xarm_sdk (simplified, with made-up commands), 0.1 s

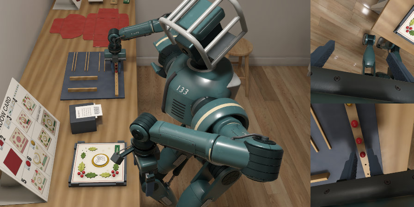R 193 -615 37, -1 0 -100, -97 24 1, 23. L 323 263 259, 0 0 -100, 0 -100 0, 110. Base. Camera 527 853 1084, -28 -71 -65, -94 33 4
right.set_servo_cartesian([192.5, -615.1, 36.8, 179.5, -0.2, -103.8])
right.set_gripper_position(177)
left.set_servo_cartesian([323.5, 262.7, 259.5, 180.0, 0.0, 0.0])
left.set_gripper_position(850)
base.move(0.0, 0.0, 0.0)

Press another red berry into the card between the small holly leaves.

right.set_gripper_position(0)
left.set_servo_cartesian([323.2, 262.6, 259.1, 180.0, 0.0, 0.0])
base.move(-0.1, -0.1, 0.0)
